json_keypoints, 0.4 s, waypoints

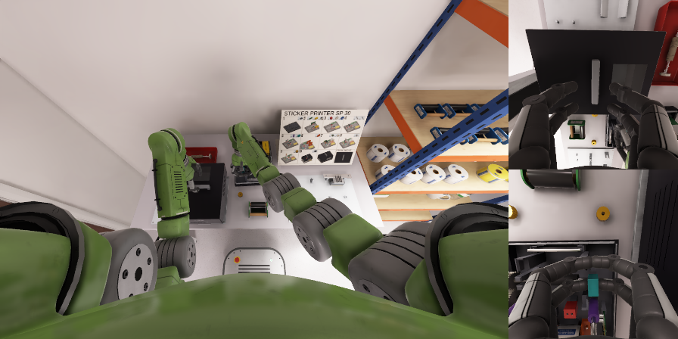R 513 58 62, -21 -1 -98, -6 100 0, 0, tips 18 -6 129, 18 4 129, -18 12 130, -18 -13 130. L 409 253 187, 0 0 -100, 100 0 0, 46, tips 18 31 147, 18 -31 147, -18 -31 146, -18 31 147. Base. Head 0 60. Camera 100 2 827, 50 0 -87, 0 -100 0
{"right": {"points": [537.5, 59.2, 179.1, 513.6, 47.9, 61.7, 512.3, 67.8, 61.7], "thumb": [17.7, -5.8, 129.1], "index": [18.4, 3.9, 129.4], "middle": [-18.4, 12.3, 129.8], "ring": [-18.4, -13.3, 129.6]}, "left": {"points": [408.5, 253.2, 307.3, 441.7, 253.4, 187.4, 375.7, 253.1, 187.2], "thumb": [18.5, 31.0, 146.6], "index": [18.4, -31.1, 146.6], "middle": [-18.4, -31.3, 146.4], "ring": [-18.4, 31.2, 146.6]}, "base": [0.0, 0.0, 0.000], "head": [0.002, 1.048]}

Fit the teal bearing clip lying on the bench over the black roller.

{"right": {"points": [537.4, 58.8, 173.8, 513.2, 47.5, 56.4, 511.9, 67.5, 56.5], "thumb": [18.7, 6.2, 120.1], "index": [18.4, -16.6, 113.1], "middle": [-18.4, -9.5, 115.6], "ring": [-18.4, 8.7, 115.5]}, "left": {"points": [408.4, 253.2, 307.3, 441.9, 253.4, 187.4, 375.5, 253.2, 187.2], "thumb": [18.5, 30.3, 146.5], "index": [18.4, -30.6, 146.0], "middle": [-18.4, -31.6, 146.4], "ring": [-18.4, 31.6, 146.5]}, "base": [-0.1, 0.1, 0.000]}
